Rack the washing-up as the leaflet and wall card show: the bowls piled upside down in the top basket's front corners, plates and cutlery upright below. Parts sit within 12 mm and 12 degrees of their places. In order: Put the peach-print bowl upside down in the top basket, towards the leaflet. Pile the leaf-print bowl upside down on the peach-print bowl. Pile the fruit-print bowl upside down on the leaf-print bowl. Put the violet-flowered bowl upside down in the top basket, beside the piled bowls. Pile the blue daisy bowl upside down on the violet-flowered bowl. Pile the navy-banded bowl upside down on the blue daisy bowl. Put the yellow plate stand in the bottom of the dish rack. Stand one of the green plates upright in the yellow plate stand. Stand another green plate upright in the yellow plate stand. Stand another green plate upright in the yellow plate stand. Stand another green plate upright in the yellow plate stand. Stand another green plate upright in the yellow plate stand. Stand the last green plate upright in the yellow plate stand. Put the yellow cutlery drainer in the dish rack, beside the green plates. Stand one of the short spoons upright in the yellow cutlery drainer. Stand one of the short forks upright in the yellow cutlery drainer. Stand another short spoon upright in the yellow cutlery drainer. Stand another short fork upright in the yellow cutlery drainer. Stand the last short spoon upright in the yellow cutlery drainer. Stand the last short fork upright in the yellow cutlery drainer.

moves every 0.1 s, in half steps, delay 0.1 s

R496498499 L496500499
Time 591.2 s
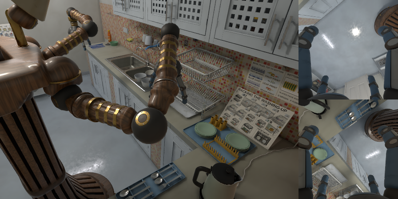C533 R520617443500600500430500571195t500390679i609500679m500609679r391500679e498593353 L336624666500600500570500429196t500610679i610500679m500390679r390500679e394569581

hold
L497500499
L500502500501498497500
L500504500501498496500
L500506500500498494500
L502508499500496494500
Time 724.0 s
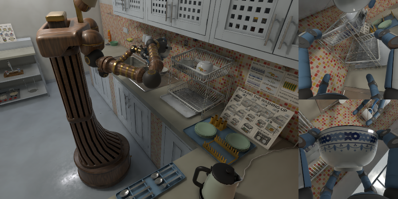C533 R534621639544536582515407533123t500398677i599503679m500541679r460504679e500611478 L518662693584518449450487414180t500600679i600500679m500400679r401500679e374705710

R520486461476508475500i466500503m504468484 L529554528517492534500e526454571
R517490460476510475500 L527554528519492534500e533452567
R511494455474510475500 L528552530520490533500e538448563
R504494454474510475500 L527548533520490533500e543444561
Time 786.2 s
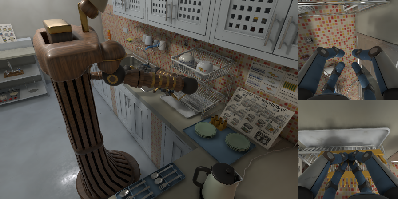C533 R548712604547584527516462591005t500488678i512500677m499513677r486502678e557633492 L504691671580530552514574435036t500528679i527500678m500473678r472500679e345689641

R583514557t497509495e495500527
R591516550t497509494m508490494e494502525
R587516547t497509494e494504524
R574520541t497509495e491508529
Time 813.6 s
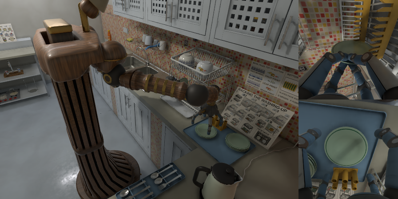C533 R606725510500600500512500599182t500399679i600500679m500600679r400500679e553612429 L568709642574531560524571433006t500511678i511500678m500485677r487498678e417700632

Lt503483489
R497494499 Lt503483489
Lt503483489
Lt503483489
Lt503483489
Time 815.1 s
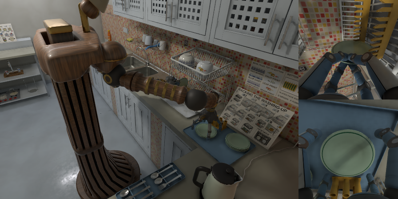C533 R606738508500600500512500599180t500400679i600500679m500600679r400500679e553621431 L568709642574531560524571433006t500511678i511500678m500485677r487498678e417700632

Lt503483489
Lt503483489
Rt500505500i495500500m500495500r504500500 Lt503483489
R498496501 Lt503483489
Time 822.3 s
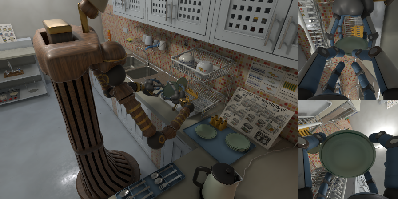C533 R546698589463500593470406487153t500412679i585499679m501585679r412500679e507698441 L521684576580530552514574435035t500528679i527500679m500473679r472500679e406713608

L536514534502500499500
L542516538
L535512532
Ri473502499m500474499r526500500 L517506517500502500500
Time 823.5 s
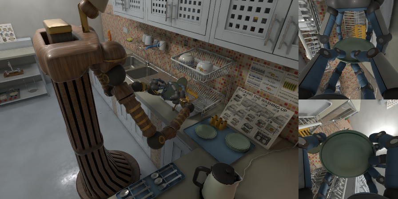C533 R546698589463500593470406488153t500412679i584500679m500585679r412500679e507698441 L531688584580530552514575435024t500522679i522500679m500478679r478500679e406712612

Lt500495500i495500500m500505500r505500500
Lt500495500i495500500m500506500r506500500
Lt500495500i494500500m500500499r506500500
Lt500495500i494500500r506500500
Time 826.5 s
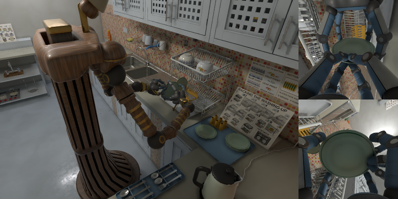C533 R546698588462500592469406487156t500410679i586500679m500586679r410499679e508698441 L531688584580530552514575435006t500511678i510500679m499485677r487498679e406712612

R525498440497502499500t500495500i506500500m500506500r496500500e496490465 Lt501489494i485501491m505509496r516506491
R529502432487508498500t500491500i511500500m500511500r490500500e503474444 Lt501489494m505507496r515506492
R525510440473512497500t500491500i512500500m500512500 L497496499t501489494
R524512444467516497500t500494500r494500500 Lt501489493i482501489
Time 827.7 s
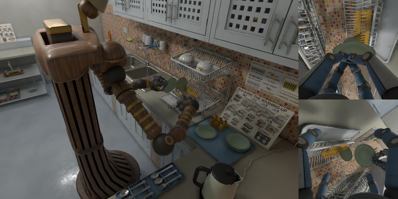C533 R563708550492555583470419551180t500400679i600500679m500600679r400499679e517660401 L534689608572530563523574437007t500511678i511501679m500485677r488498678e405710617

R529516451466516500500 L497498516t501486492i480501487m505509495r517508490
R534516452466516500500 Lt501485491i479501486m506510494r518508489
R537516448466516500500 Lt501485491i480501487
R542518451465516502500 Lt501485491i481501488r518509489
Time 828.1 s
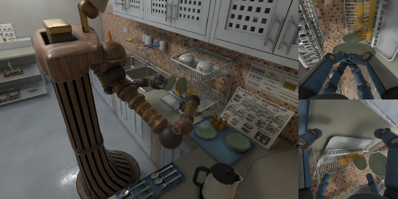C533 R571712538502575567478435573180t500400679i600500679m500600679r400499679e524645399 L535689612571530564524575438006t500511678i511501679m500485677r488498678e404710617

R544518452465516502500e549436523 Lt501485491
R548518455465514504500 L498500501t502485491m506509495
R550520456465514504500 Lt502485491
R552518456466514506500 Lt502485491
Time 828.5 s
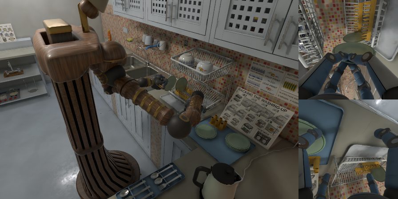C533 R582718526505589545489456589180t500400679i600500679m500600679r400499679e534633404 L535689612570530564524575438006t500511678i511501679m500485677r488498678e404710617

R556514454464516507500e550452550 Lt502485491
R559514457464516507500e555454563 Lt502485491r518510489
R562518458465516509500e550468567 Lt502485491
R562522460465516509500e549478576 Lt502485491
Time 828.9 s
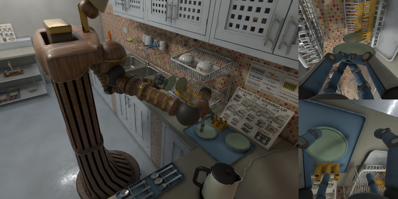C533 R596722515504598519502481598180t500400679i600500679m500600679r400499679e545624416 L535689612571530564524575438006t500511678i511501679m500485677r488498678e404710617

R559524464467514508500e547486583 Lt502485491i481500488r517510490
R537514478479508506500 Lt502485491m506508496
R510504492 Lt502485491
Lt502485491
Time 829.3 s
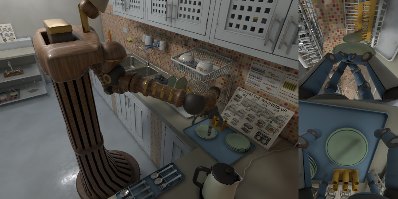C533 R607726508499600500512500599180t500400679i600500679m500600679r400499679e550622426 L535689612571531564524574438006t500511678i511500679m500485677r488498678e404710617

Lt502485491
Lt502485491
Lt502485491i481501488
R499510503 L512500510499500498500t502484490
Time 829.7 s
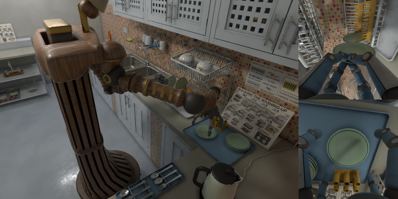C533 R606726508499600500511500599180t500400679i600500679m500600679r400499679e550622426 L535689612571530564524575438006t500511678i511500679m500485677r488498678e404710617

R501534502 L544502529497504497500t502484490e524490513
R502554499499502498500 L564504543497506497500t502484490i480501487m506509495r518510489e531482527
R502556499 L565502551497508497500t502483489i479501486m506510494r519510488e529478534
R497546499 L563502551494508496500t502483489e526478537
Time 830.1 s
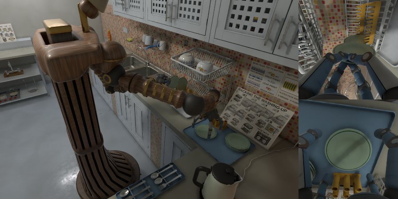C533 R607735508499600500512500599180t500400679i600500679m500600679r400499679e550628429 L546690618572531562524573436006t500511678i511501679m500485677r488498678e410707621

R496532499 L565502549494508496500t502483489r519511488e529474538
R496518501t500507500i496500500m500496500r505501500 L565504544496510495500t503483490i479501487e531472538
L561506546496508495500t503483490m506509495e530472536
Ri496500500m500496500 L554510542497508497500t503483490e525476529
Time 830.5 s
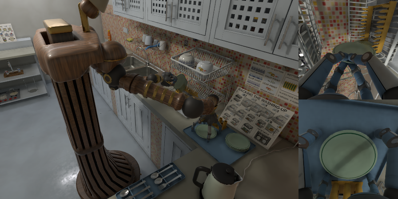C533 R607742508500600500512500599175t500403679i598500679m500598679r402500679e550631430 L561692629576531557522570432006t500511678i511501679m500485677r488498678e417701629

Ri496500500m500496500r504500500 L540518534t503483489e518484519
Ri496500500m500496500r504500500 L527526526t503483489e510490511
Rt500501500i496500500m500496500r505500500 L519528518499502498500t503483489e506494504
R496496501t500502500i496500500m500496500r505500500 L510530511t503483489e504498499
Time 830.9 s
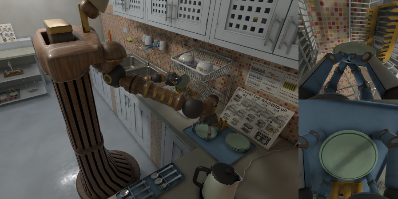C533 R607742508500600500512500599167t500407679i593500679m500593679r407500679e550631429 L570697636578531555521569430006t500511678i511501679m500485677r488498678e420699631

Rt500503500i495500500m500496500r505500500 L503530503t503483489m507509495
Rt500503500i495500500m500496500r505500500 L497526499t503483489r518511489
R497496499t500503500i495500500m500496500r505500500 L494526500t503483489
Rt500503500i500501500m500496500r500499500 L494524500t503483489
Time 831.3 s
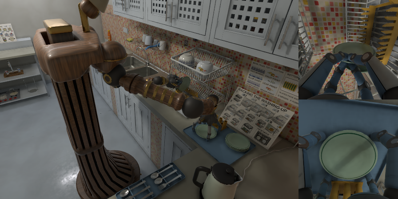C533 R607742508500600500512500599159t500410679i588500679m500589679r412500679e550631429 L572703637578531554521568430006t500511678i511500679m500485677r488498678e418701629

Rt500503500i501500500m499500500 L496518499t503483489
Rt500503500m500501500 L497510499t503483489
Rt500501500i495500500m500496500r505501500 L501504496t503483489
Rt500507501i486500501m500485501r515501501 L500500494t503483489e510494505
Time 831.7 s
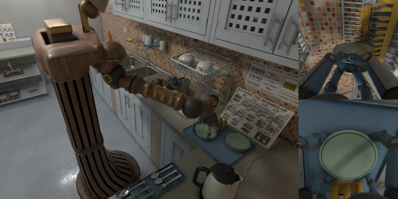C533 R607742508500600500512500599157t500413679i589500679m500589679r412500679e550631429 L571707636578531554521568430006t500511678i511500679m500485677r488498678e418702628

Rt500514500i476500500m500475500r524501500 L499500496t503483489
Rt500517500i474500500m500473500r526500500 Lt503483489
Rm500475500 Lt503483489
Rm500480500 Lt503483489
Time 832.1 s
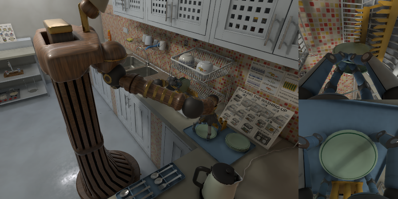C533 R607742508500600500512500599139t500417679i582501679m500576679r423500679e550631429 L572708635578531554521568430006t500510678i511501679m500485677r488498678e418701628

Rt500514500i479498500m501490500r513500500 Lt503483489
Ri479497500 Lt503483489
Lt503483489
Ri479496499r513498500 Lt503483489
R497494499 Lt503483489
L496498499t503483489m506509495
Ri479495499m501489500r513498500 Lt503483489
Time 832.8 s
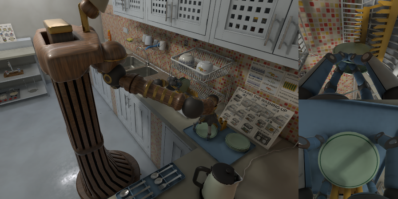C533 R607742508500600500512500599139t500417679i582501679m500575679r424500679e550630429 L572708635578531554521568430006t500510678i511501679m500485677r488498678e418701628

L497498499t503483489
Lt503483489
Lt503483489
Ri479494499m502490500r513497500 Lt503483489
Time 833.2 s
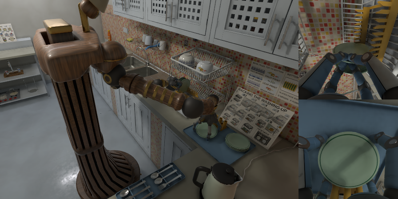C533 R607742508500600500512500599138t500417679i582500679m501575679r424499679e550630429 L572708635578531554521568430006t500510678i511501679m500485677r488498678e418701628

Lt503483489
Lt503483489
Rt500508500i488497500m501495500r507498500 Lt503483489
R498494501t500501500i499500500m499500500r501500500 Lt503483489
Rt500499500i501500500m500501500r499500500 Lt503483489
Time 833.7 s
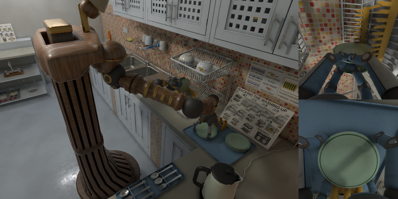C533 R607741508500600500512500599140t500415679i583499679m501575679r423499679e550630429 L572708635578531554521568430006t500510678i511501679m500485677r488498678e418701628

R498494501t500499500i501500500m500502500r499500500 Lt503483489
R498480501t500499500i501500500m500502500r498500500 Lt503483489
R497454499t500498500i502500500m500503500r498500500 Lt503483489
R497436499t500494500i508500500m499512500r489500500e508464499 Lt503483489
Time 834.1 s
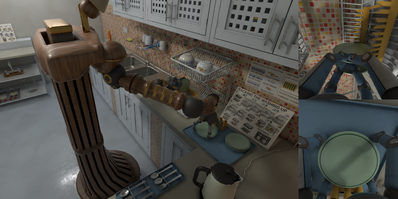C533 R607737507500600500512500599145t500413679i585500679m501577679r421499679e550628428 L572708635578531554521568430006t500510678i511501679m500485677r488498678e418701628

R496434501t500489500i515500500m499517501r481501500 Lt503483489
R499448503t500488500i518500499m499520500r479501499 Lt503483489
R499474503i511500500r487501500 Lt503483489
Ri503500500r495500500 Lt503483489
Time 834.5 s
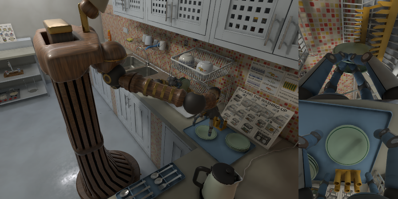C533 R607726508500600500512500599177t500401679i602500679m500597679r400500679e550621426 L572708635578531554521568430006t500510678i511501679m500485677r488498678e418702628

R498500501498500501500i497500500 Lt503483489
Rr501500500 Lt503483489
Lt503483489
Lt503483489
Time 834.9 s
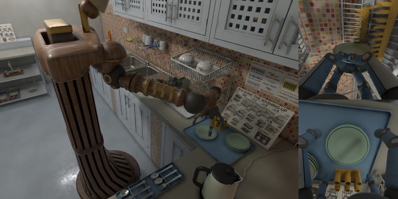C533 R607727508500600499512501599180t500400679i599500679m500599679r400500679e551621427 L572708635578531554521568430006t500510678i511501679m500485677r488498679e418702628

Lt503483489
Lt503483489i480501487
R497510497 Lt503483489
R495530491502498499500 Lt503483489
R494546489 Lt503483489
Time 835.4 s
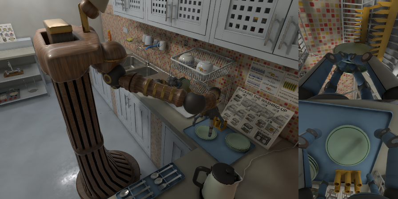C533 R607730507500600500511500599180t500400679i599500679m500599679r400500679e550624426 L572708635578531554521568430006t500510678i511501679m500485677r488498678e418702628

R495552493e500532513 Lt503483489
R496546499e501526515 Lt503483489
R496532499e504522516 Lt503483489
R494518500 Lt503483489
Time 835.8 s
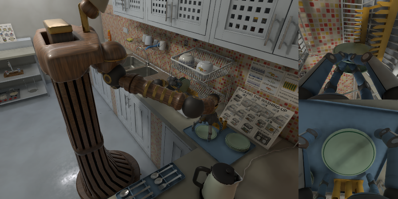C533 R607740506500600500511500599180t500400679i599500679m500599679r400500679e550629428 L572708635578531554521568430006t500510678i511501679m500485677r488498678e418702628

Lt503483489
Lt503483489
Rm500499500 Lt503483489
Rt500505500i495500500m500495500r505500500 Lt503483489
Lt503483489
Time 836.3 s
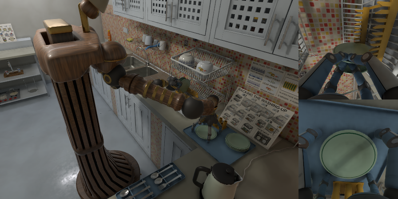C533 R606741506500600500511500599180t500400679i599500679m500599679r400500679e550630427 L572708635578531554521568430006t500510678i511501679m500485677r488498678e418702628

R498496501t500505500m500495500 Lt503483489
Rt500503500i495500500m500495500r505500500 Lt503483489
Ri495500500m500495500r505500500 Lt503483489
Rt500502500i495500500m500495500r505500500 Lt503483489
Rt500503500i495500500m500495500r505500500 Lt503483489
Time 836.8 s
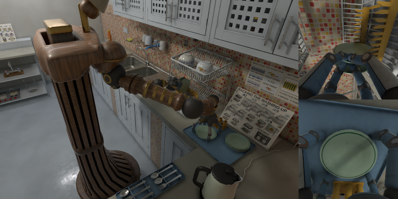C533 R606741506500600500511500599163t500407679i590500679m500590679r410500679e550630428 L572708635578531554521568430006t500510678i511501679m500485677r488498678e418702628

Rt500503500i495500500m500494500r505500500 Lt503483489
Rt500504500i495500500m500494500r505500500 Lt503483489
Rt500504500i500501500m500499500r505500500 Lt503483489
Rt500504500i500501500r500501500 Lt503483489
Rt500500501i497501500m500497500r502500500 Lt503483489r519511488
Rt500506501i486500501m500485501r512500501 Lt503483489
Rt500513501i476500501m500475501r522500501 Lt503483489
